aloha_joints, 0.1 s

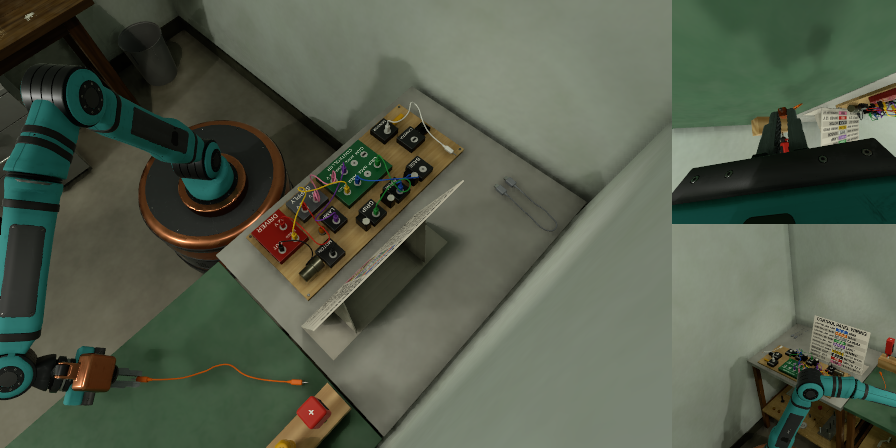R joints 42 17 96 49 81 -113, 709 -357 79, 42 63 -66, -83 55 0, 11. Camera 1059 23 1019, -39 18 -90, 55 84 -7
[0.730, 0.300, 1.670, 0.856, 1.409, -1.971, 0.10]

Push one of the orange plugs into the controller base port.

[0.761, 0.315, 1.679, 0.860, 1.414, -2.002, 0.00]
